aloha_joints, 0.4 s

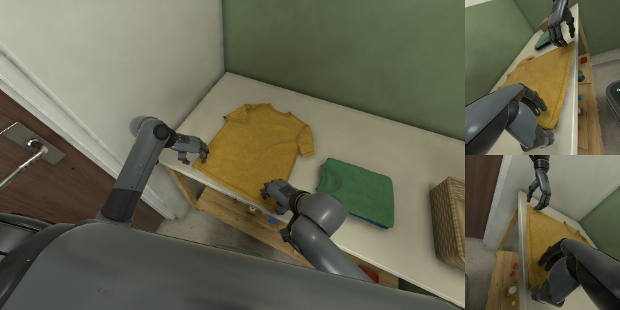R joints -16 42 -46 141 5 -62 17, 328 -77 817, 0 0 -100, 76 65 0, 39, tips 17 19 123, 26 75 125, 6 75 125, -15 76 121. L joints -7 21 -2 122 52 -88 -48, 434 224 814, 1 0 -100, -43 90 0, 39, tips 17 -19 123, 26 -75 125, 6 -75 125, -15 -75 121. Torso joints 660. Base. Head 11 57. Camera 118 14 1401, 53 11 -84, 20 -98 0
[-0.126, 0.370, -0.028, 2.128, 0.902, -1.537, -0.841, 0.41, 0.017, -0.019, 0.123, 0.026, -0.075, 0.125, 0.006, -0.075, 0.125, -0.015, -0.075, 0.121, -0.283, 0.731, -0.802, 2.465, 0.089, -1.089, 0.295, 0.41, 0.017, 0.019, 0.123, 0.026, 0.075, 0.125, 0.006, 0.075, 0.125, -0.015, 0.076, 0.121, 0.660, 0.000, 0.000, 0.000, 0.200, 1.002]

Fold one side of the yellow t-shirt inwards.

[-0.124, 0.368, -0.036, 2.114, 0.896, -1.525, -0.847, 0.41, 0.017, -0.019, 0.123, 0.026, -0.075, 0.125, 0.006, -0.075, 0.125, -0.015, -0.075, 0.121, -0.284, 0.731, -0.799, 2.448, 0.093, -1.072, 0.292, 0.41, 0.017, 0.019, 0.123, 0.026, 0.075, 0.125, 0.006, 0.075, 0.125, -0.015, 0.076, 0.121, 0.660, 0.000, 0.000, 0.000, 0.200, 1.002]
